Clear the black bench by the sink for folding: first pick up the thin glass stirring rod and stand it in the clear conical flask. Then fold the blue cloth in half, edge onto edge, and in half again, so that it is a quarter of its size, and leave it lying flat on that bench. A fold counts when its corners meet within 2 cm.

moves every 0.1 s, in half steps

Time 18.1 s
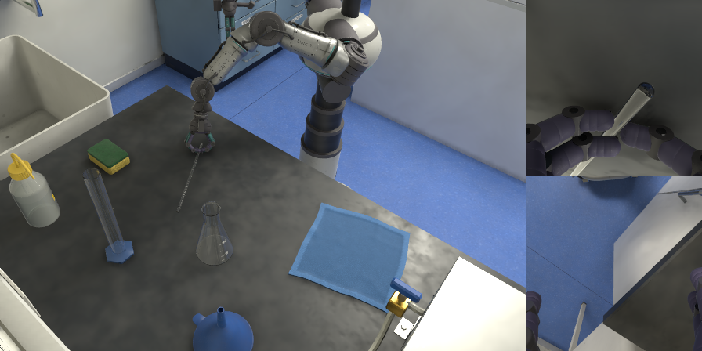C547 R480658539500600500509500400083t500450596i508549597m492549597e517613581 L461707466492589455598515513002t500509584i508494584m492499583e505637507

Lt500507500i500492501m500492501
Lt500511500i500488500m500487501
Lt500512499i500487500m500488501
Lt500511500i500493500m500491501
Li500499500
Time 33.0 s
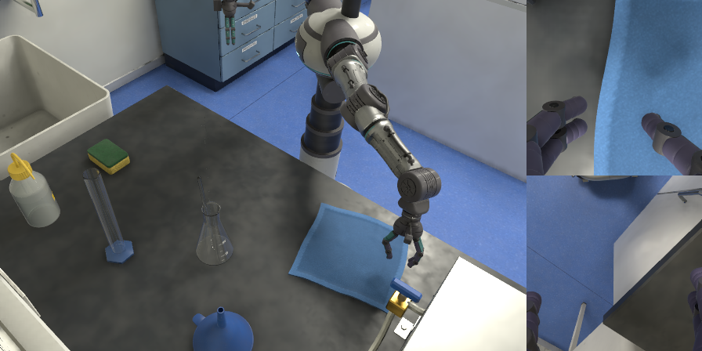C547 R480658539500600500509500400083t500450596i508549597m492549597e517613581 L576696376495593464409511540032t500522596i508479597m492479597e560650444

L498522501
L498512501
hold
hold
hold
L503502500
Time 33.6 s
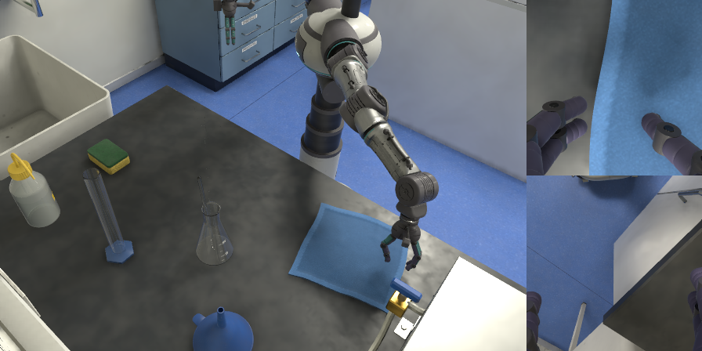C547 R480658539500600500509500400083t500450596i508549597m492549597e517613581 L576699376495593464409511540032t500522596i508479597m492479597e560651444

L506504501498500501500
L507506499
L507506499498500501500
L506508498
L504508499498500501500
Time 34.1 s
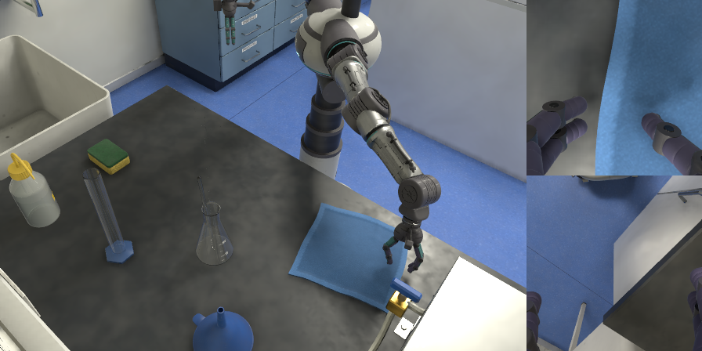C547 R480658539500600500509500400083t500450596i508549597m492549597e517613581 L578701376494593463409510540032t500522596i508479597m492479597e561652444

L503508500
L501508502
L501510502
L500510500
L500510500
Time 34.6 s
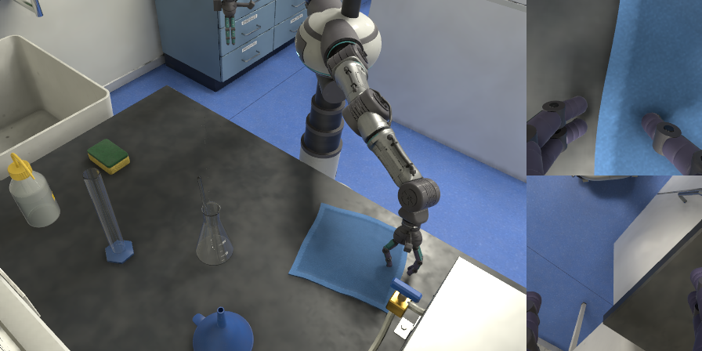C547 R480658539500600500509500400083t500450596i508549597m492549597e517613581 L578703376493592462409510540032t500522596i508479597m492479597e561653443

L500510500
L500510500
L502498499t500501501
hold
hold
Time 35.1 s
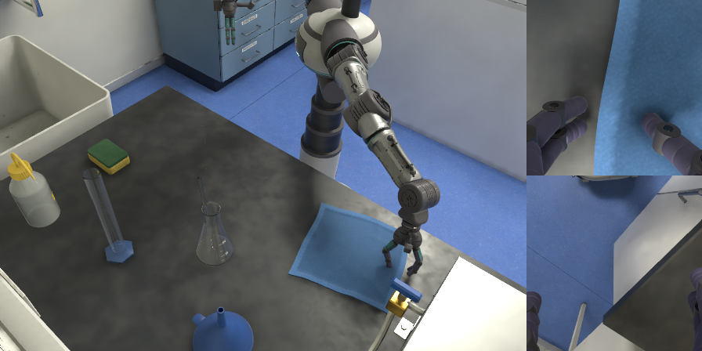C547 R480658539500600500509500400083t500450596i508549597m492549597e517613581 L578704376493592462409510540032t500522596i508479597m492479597e562654443

hold
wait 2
Lt500497500i500504500m500503500
Lt500495500i500505500m500505500
Lt500495500i500505500m500505500
Lt500495500i500505500m500505500
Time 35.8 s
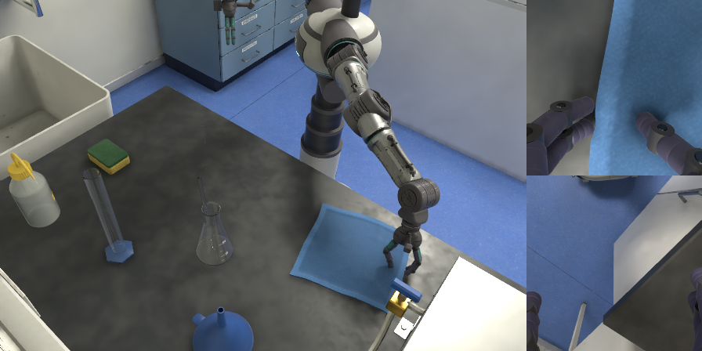C547 R480658539500600500509500400083t500450596i508549597m492549597e517613581 L578703376493592462409510540023t500518596i508483597m492483597e562654443

Lt500495500i500505500m500505500
L500502500t500495500i500505500m500505500
Lt500495500i500505500m500505500
L502502499t500495500i500505500m500505500
Lt500495500i500505500m500505500
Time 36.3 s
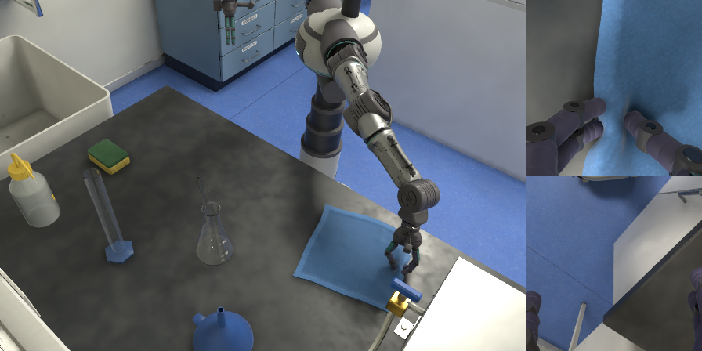C547 R480658539500600500509500400083t500450596i508549597m492549597e517613581 L578704376493592462409510540009t500511596i508490597m492490597e562654443

Lt500495500i500505500m500505500
L500504500t500495500i500506500m500506500
Lt500494500i500506500m500507500
Lt500494499i500507499m500508499
Lt500493499i500507499m500509498
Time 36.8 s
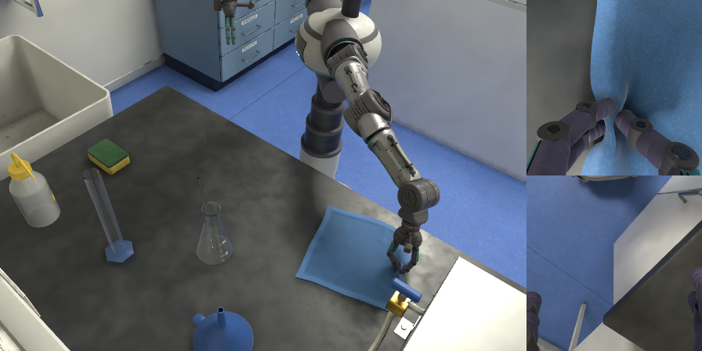C547 R480658539500600500510500400083t500450596i508549597m492549597e517613581 L578703376494592462409510540001t500506597i508496598m492492599e562654443

L500506500t500493499i500507499m500510498
Lt500498499
L500506500m500510498
L500506500t500494497i500506497m500507497
Lt500489496i500509496m500510496
Lt500485493i500512494m500513494
Lt500484492i500513493m500514493
L500504500t500485492
hold
Lm500513494
hold
L498498501
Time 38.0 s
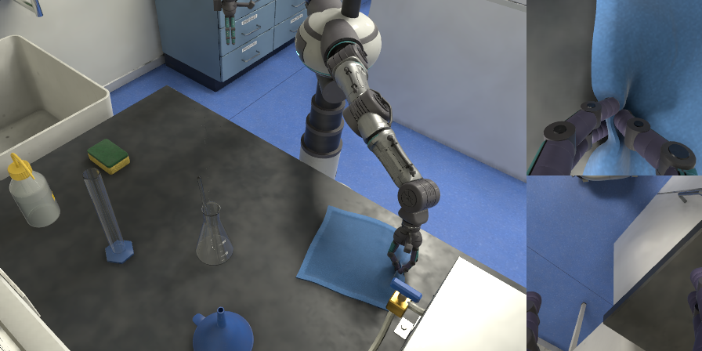C547 R480658539500600500509500400083t500450596i508549597m492549597e517613581 L578703376494592462409510540000t500505597i508497598m492494598e562654443

L494494502
L487488505t500487494i500511495m500512495
L479476509t500490496i500509496m500509496
L471468512t500492496i500508496
L464464515
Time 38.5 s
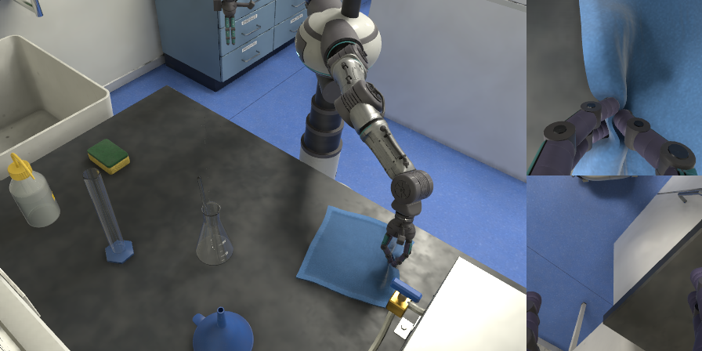C547 R480658539500600500509500400083t500450596i508549597m492549597e517613581 L573698378493592462409510540000t500506597i508497598m492494598e556648444

L458464518501500502500
L451464518t500491496
L445470520m500508497
L442478523
L443488524
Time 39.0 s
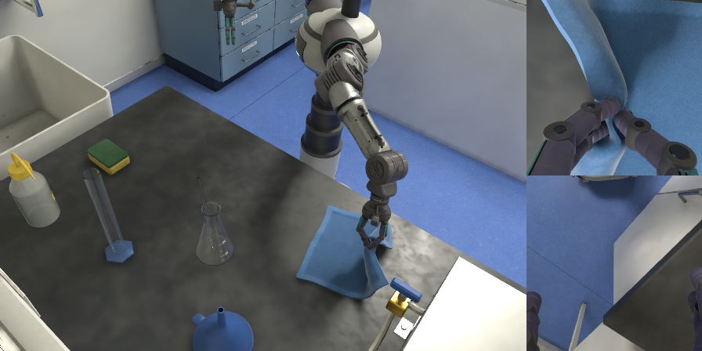C547 R480658539500600500509500400083t500450596i508549597m492549597e517613581 L559691384493592462409509540000t500506597i508497598m492494598e544638450

L444498526
L450508524
L456516519
L462520517
L465522517
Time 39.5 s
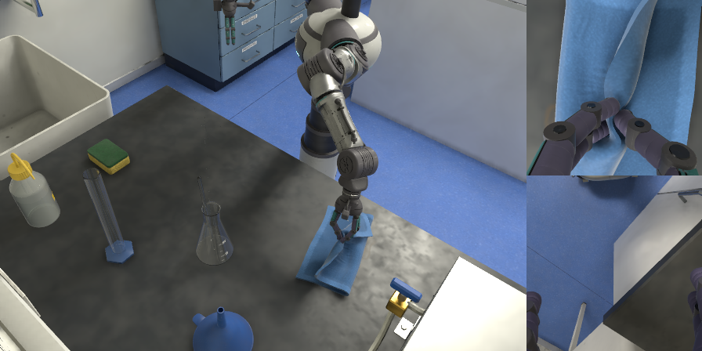C547 R480658539500600500509500400083t500450596i508549597m492549597e517613581 L546694389493592463409509540000t500506597i508497598m492494598e535635455

L468522515
L471520512e477508510
L477516510
L485510507
L491506505
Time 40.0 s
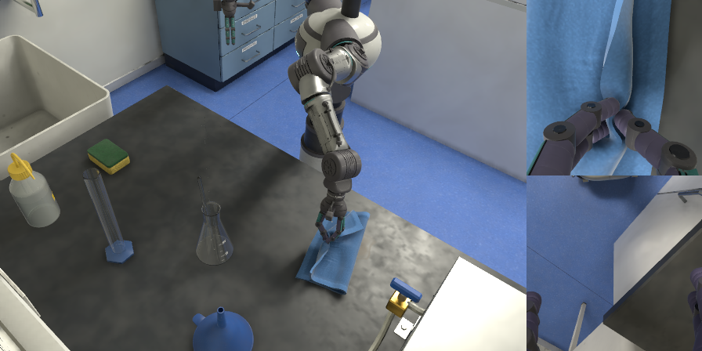C547 R480658539500600500509500400083t500450596i508549597m492549597e517613581 L540698392493592463409509540000t500506597i508497598m492494598e530637457

hold
hold
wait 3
Lt500493497i500505497m500506497
Lt500503499i500495499m500497499
Lt500514499i500484499m500487499
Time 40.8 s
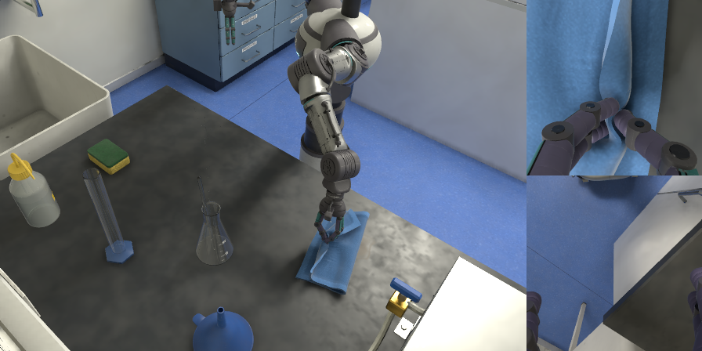C547 R480658539500600500509500400083t500450596i508549597m492549597e517613581 L540699392493592463409509540000t500506597i508497598m492493598e530637457

Lt500518499i500481499m500484499
Li500484499m500486499
Lm500493499
hold
Lm500499500
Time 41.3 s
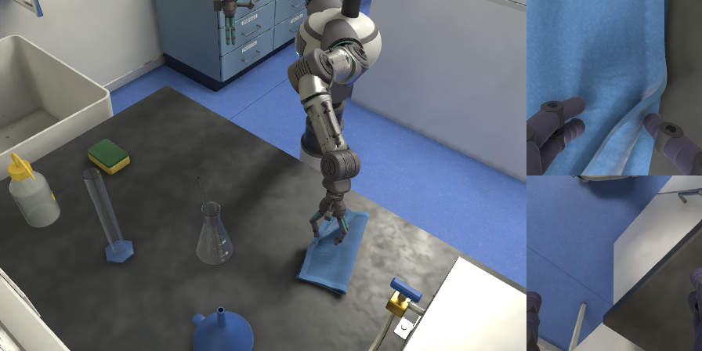C547 R480658539500600500509500400083t500450596i508549597m492549597e517613581 L540699392493592463409509540035t500524596i508478596m492478597e530637457

hold
hold
hold
L498498501
hold
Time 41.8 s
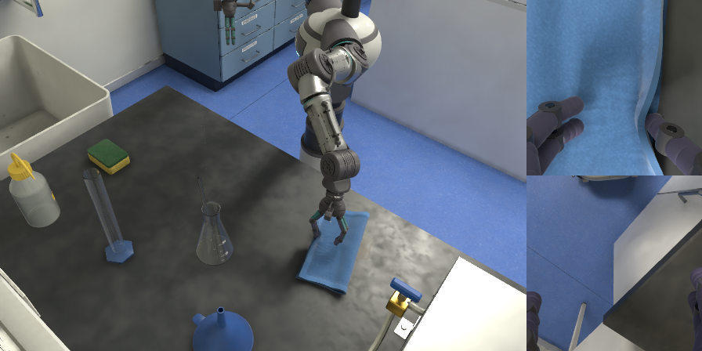C547 R480658539500600500509500400083t500450596i508549597m492549597e517613581 L540699392493592463409509540035t500524596i508477596m492477597e530637457

hold
L498494501
L497488502
L495480504
L495472504500498500500
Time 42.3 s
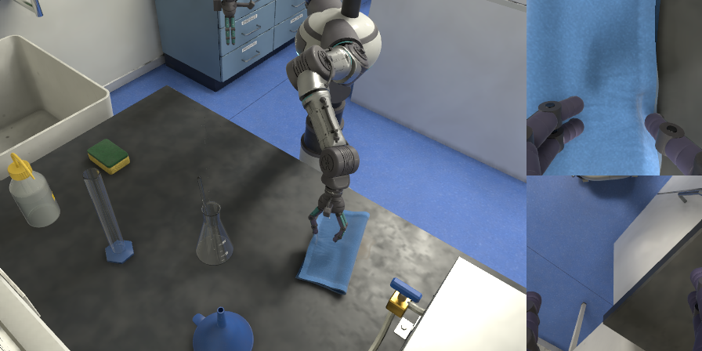C547 R480658539500600500509500400083t500450596i508549597m492549597e517613581 L539696393493592463409509540035t500524596i508477596m492477597e529635458

L498470507501488502500
L503472513505476504500
L510476520509460508500
L520482525513444510500
L525486529516432511500
